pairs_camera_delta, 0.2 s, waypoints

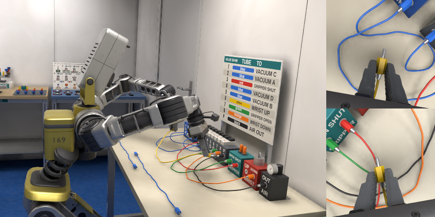R 174 178 1336, 30 95 6, -33 16 -93, 15. L 54 101 1698, 16 86 48, 81 17 -56, 15. Base. Camera 521, 6 -98 -19

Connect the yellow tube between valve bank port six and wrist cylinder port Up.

R: position x=+28 y=+3 z=-14 rotation rx=+0.5 ry=-9.3 rz=-1.8 grip=-3 | L: position x=+36 y=+9 z=-35 rotation rx=-0.5 ry=+8.8 rz=+1.7 grip=-3 | base forward=+0 left=+0 turn_left=+0.0
